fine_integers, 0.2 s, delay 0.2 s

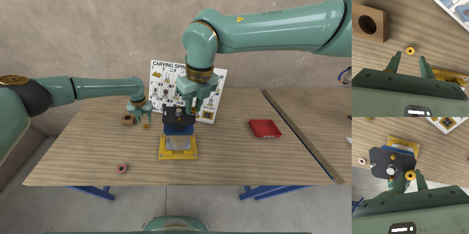R 452 -58 265, 0 0 -100, 44 -90 0, 27. L 574 171 63, -1 0 -100, 1 -100 0, 48. Base. Head 0 48. Camera 164 0 546, 67 0 -74, 0 -100 0
45219,-5847,26504,-30578,-7158,62,2682,57423,17124,6342,-31393,-183,133,4801,0,0,0,14,8386

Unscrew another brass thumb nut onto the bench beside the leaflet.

45128,-5838,26928,-30595,-7109,49,0,57380,17122,6440,-31393,-115,63,4801,1,9,3,12,8386
